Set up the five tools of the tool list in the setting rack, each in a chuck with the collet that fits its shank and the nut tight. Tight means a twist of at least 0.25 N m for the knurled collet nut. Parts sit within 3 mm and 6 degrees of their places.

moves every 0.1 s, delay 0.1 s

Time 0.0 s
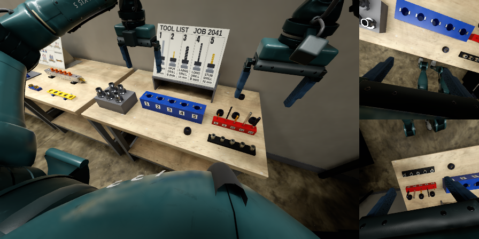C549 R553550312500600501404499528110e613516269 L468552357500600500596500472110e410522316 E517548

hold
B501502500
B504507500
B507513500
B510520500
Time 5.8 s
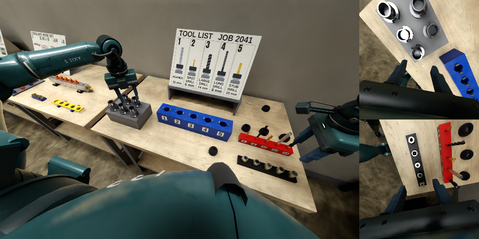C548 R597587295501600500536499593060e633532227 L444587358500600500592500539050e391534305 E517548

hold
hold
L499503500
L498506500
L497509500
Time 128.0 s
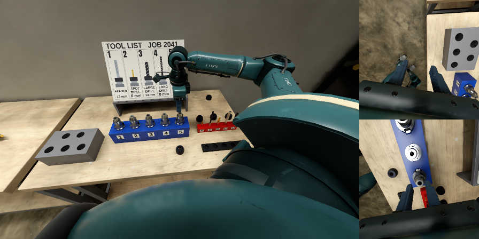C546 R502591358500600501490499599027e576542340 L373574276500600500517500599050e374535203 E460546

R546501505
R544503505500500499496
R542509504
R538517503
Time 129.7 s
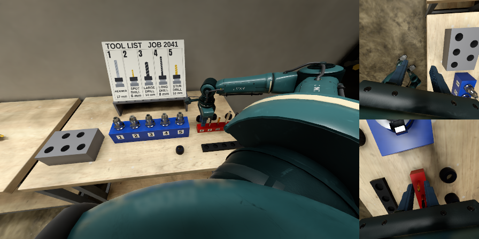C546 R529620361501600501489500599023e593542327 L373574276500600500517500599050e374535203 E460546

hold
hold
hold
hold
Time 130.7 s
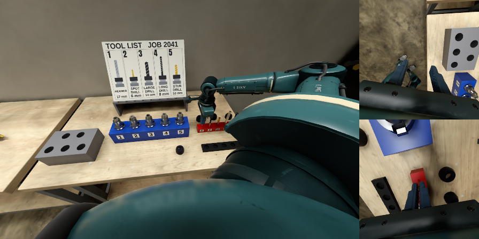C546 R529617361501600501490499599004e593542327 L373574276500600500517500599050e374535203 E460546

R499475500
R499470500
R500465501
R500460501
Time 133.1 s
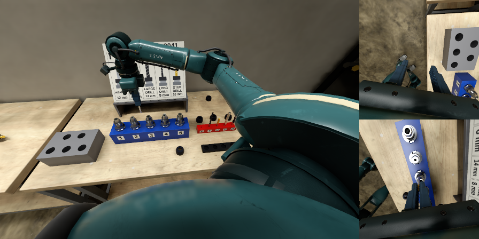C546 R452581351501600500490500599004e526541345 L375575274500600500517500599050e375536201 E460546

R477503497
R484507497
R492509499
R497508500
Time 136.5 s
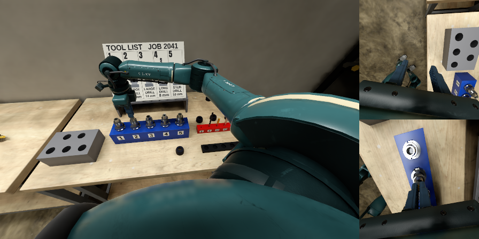C546 R444596350501600501490499599004e519547344 L375575274500600500517500599050e375536201 E460546

hold
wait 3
R500500500500500500520
hold
hold
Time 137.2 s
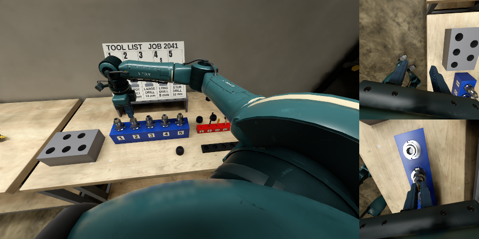C546 R445596350501600501490500599012e520547344 L375575274500600500517500599050e375536201 E460546

hold
hold
hold
R500496500e500502500 Le500505501
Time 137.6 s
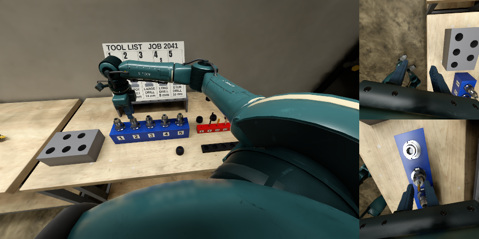C546 R445596350501600501490500599024e520547344 L375575274500600500517500599050e375536201 E460546

R500491500500500500503
R499485500
R501480499500500500506
R508480494
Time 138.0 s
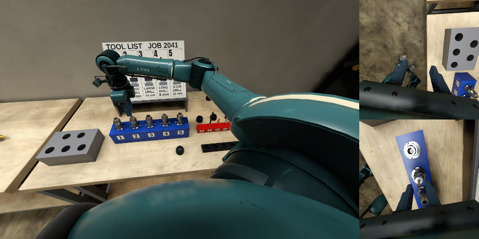C546 R445589350501600501490500599033e519545344 L375574274500600500517500599050e375536201 E460546

R517484488500500500506
R528494483
R536504479500500500507
R539509478
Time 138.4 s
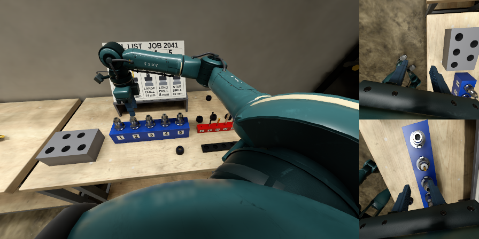C546 R456586343500600501490499599047e530545346 L375574274500600500517500599050e375536201 E460546

R539509477499500500506
R538509476
R539510476499500499505
R539514478
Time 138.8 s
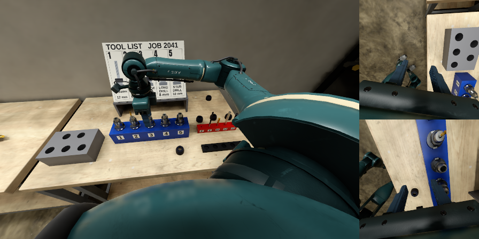C546 R472590333500600501490499599058e546547346 L375574274500600500517500599050e375536201 E460546

R538520482
R536526487
R534530491
R532533494500500500500
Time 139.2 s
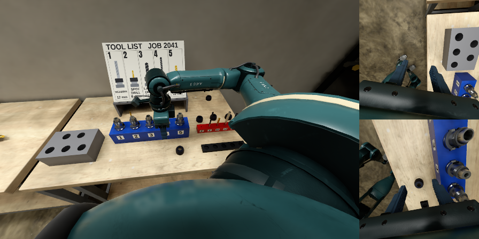C546 R488601327501600501490500599058e561550343 L375574274500600500517500599050e375536201 E460546

R530536495
R526538496
R521539497
R513539499
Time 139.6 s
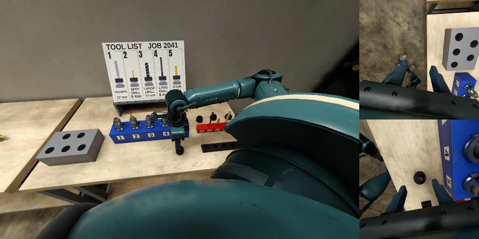C546 R499617325501600501490499599058e573554338 L375574274500600500517500599050e375536201 E460546

R506537500
R501531500
R500525500
R500517501
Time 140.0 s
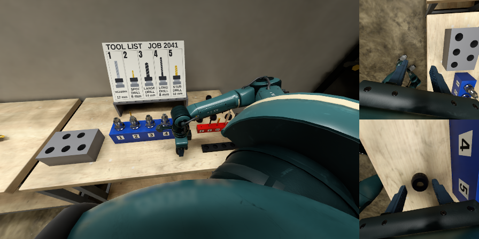C546 R501631325501600501490500599058e573558337 L375574274500600500517500599050e375536201 E460546

R500511501
R499505501e498499502
hold
hold
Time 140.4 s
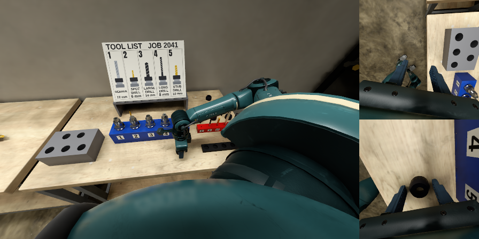C546 R501633326501600501490499599058e572559337 L375574274500600500517500599050e375536201 E460546

hold
R500500500500500500460
R500500500500500500460
R500500500500500500460
R500500500500500500460
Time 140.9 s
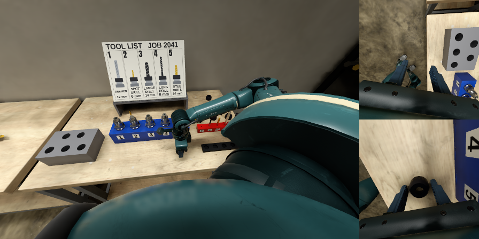C546 R501633326501600501490499599043e572558337 L375574274500600500517500599050e375536201 E460546

R500500500500500500490
R500500500500500500490
R500500500500500500490
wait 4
R500497500
R500494501
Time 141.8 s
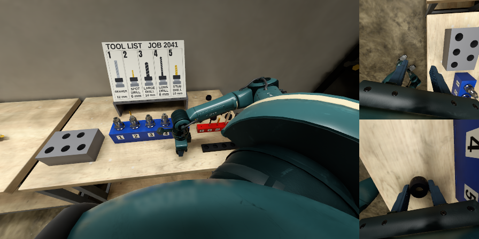C546 R501633326501600501490499599041e572558337 L375574274500600500517500599050e375536201 E460546

R500488501
R500484500
R500478500
R500473500
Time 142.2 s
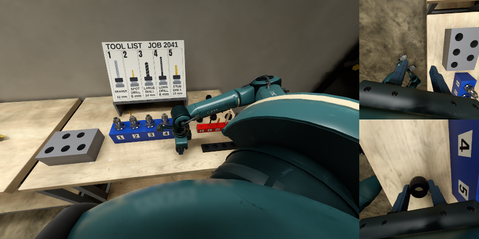C546 R501626326500600501490499599041e573556338 L375574274500600500517500599050e375536201 E460546

R499468501
R498464501
R495461502
R490460503
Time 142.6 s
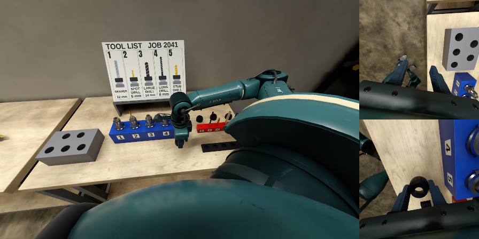C546 R500611326500600501490499599041e574551338 L375574274500600500517500599050e375536201 E460546

R482463506
R475468510
R470475513e469493512
R466480515
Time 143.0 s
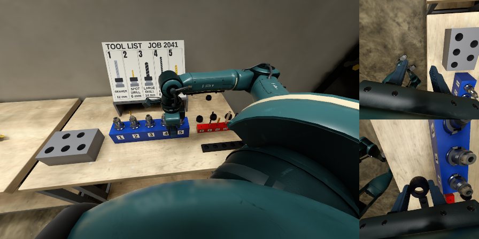C546 R490597330501600501490500599041e563548343 L375574274500600500517500599050e375536201 E460546

R464483516
R463483517
R463483517
R464484516
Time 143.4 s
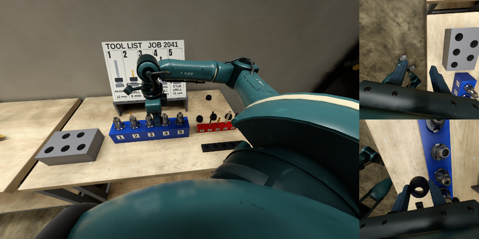C546 R474589337501600500490500599041e548546346 L375573274500600500517500599050e375536201 E460546

R463485515
R463486515
R464491515
R466495515
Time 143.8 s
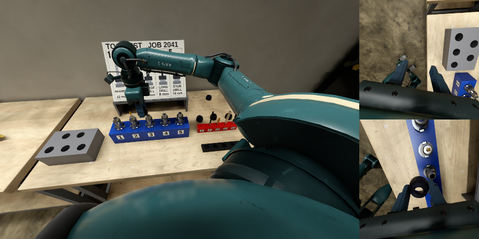C546 R458583344501600500490500599041e532543346 L375573274500600500517500599050e375536201 E460546

R470499514
R474501512
R480504509
R485506506
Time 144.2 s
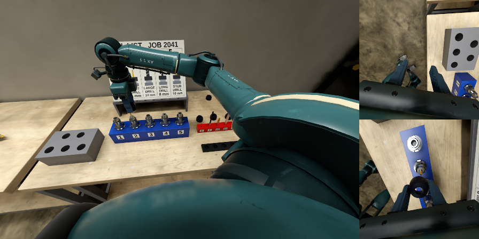C546 R447584349501600500490500599041e521542344 L375574274500600500517500599050e375536201 E460546

R492507503
R498507501
R500505501
hold
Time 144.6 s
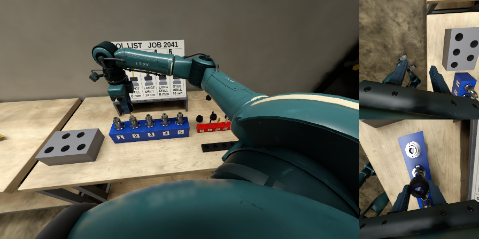C546 R445587350501600501490499599041e519544344 L375573274500600500517500599050e375536201 E460546

R500500500
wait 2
R500501500
R500504500
R501508499
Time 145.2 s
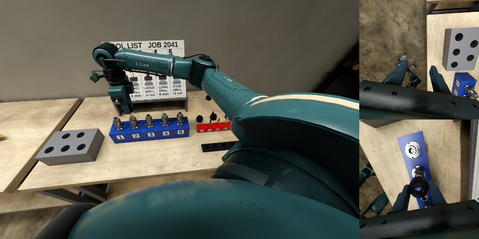C546 R445588350501600501490499599041e519544344 L375573274500600500517500599050e375536201 E460546

R501511499
R501515499
R500517500
R500516500
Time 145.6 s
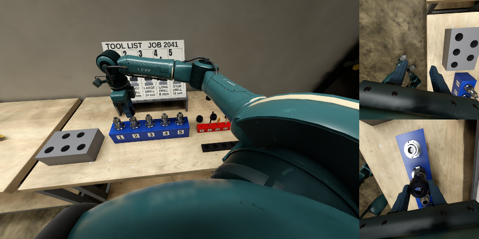C546 R445594350501600501490499599041e520547344 L375573274500600500517500599050e375536201 E460546

R499512500
R499508500
R499506500
hold
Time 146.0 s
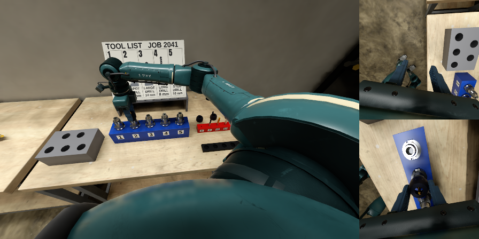C546 R445598350501600501490499599041e520549343 L375573274500600500517500599050e375536201 E460546

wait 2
R500500499
R500501500
R500502500
R500503500
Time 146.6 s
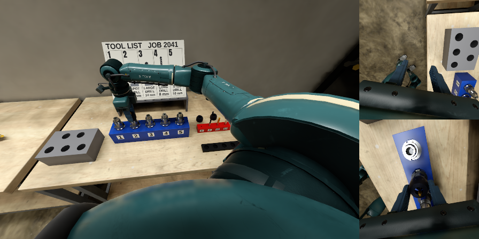C546 R444599350501600501490499599041e520549343 L375573274500600500517500599050e375536201 E460546

R500503500
R500503501
R500503501
R500504500
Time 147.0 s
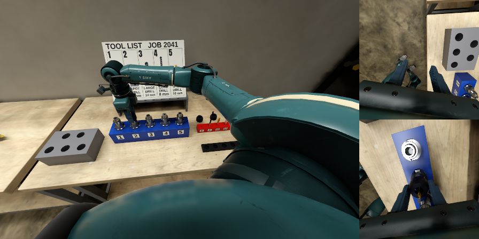C546 R445600350501600501490499599041e520550343 L375573274500600500517500599050e375536201 E460546

R500505500
R500500500
hold
hold
hold
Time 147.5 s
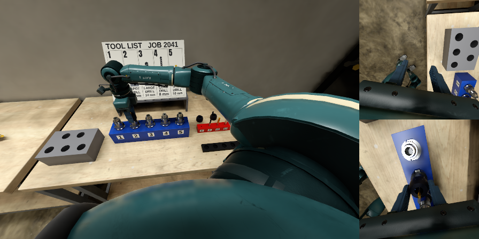C546 R445600350500600501490499599041e520550343 L375573274500600500517500599050e375536201 E460546

hold
hold
hold
R501501500
hold
R501502500
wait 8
R501502500500508500500
R500501500500527500500
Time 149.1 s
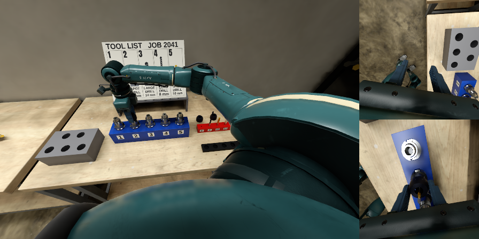C546 R445601350501600501491499600041e520550343 L375574274500600500517500599050e375536201 E460546

R500500500500541500500
R500501500500545500500
R500502500500546500500
R500502500500546500500
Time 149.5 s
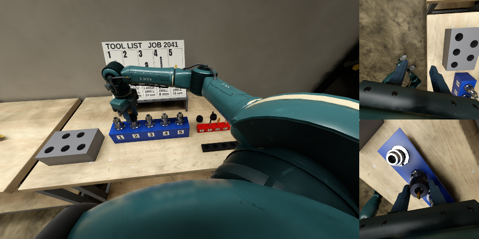C546 R446601350501600500548499588041e520552343 L375573274500600500517500599050e375536201 E460546

R500502500500546500500
R500502500500546500500
R500502500500547500500
R500502500500547500500
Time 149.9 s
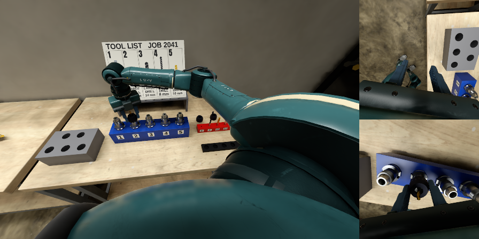C546 R446601349501600500593499537041e520553343 L375573274500600500517500599050e375536201 E460546

R500502500500546500500
R500502501500546500500
R500502501500546500500
R500502501500547500500
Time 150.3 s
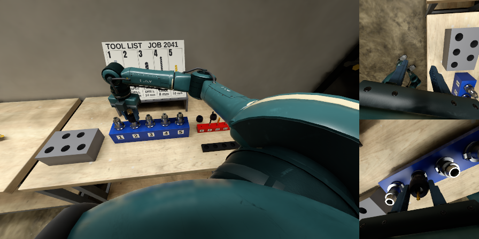C546 R446601348500600499595499470041e519555342 L375573274500600500517500599050e375536201 E460546

R501502501500547500500
R501502501500546500500
R501502501500539500500
R501502500500522500500
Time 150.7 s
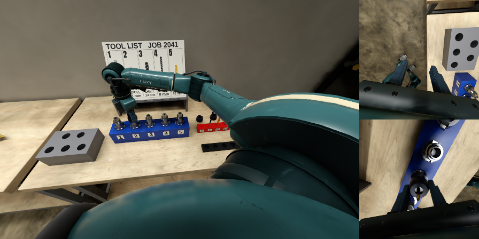C546 R446601347499600499555500416041e519557342 L375574274500600500517500599050e375536201 E460546

hold
hold
R501502500500499499506
hold
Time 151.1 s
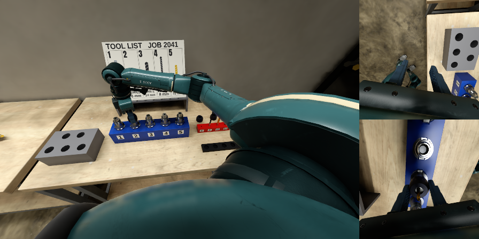C546 R445601347499600499544500410041e519557342 L375574274500600500517500599050e375536201 E460546

hold
R501502500500500500500
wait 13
R500500500500500500522
hold
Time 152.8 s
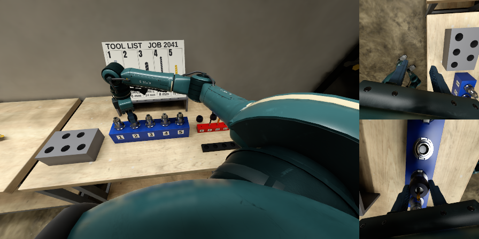C546 R445601347500600499544499410045e519557342 L375574274500600500517500599050e375536201 E460546

hold
hold
hold
hold
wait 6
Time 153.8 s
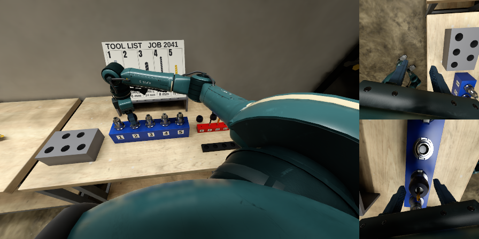C546 R445601347500600499544499410063e519557342 L375573274500600500517500599050e375536201 E460546

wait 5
R500500500500495500500
R500500500500483500500
R500500500500473500500
R500500500500470500500
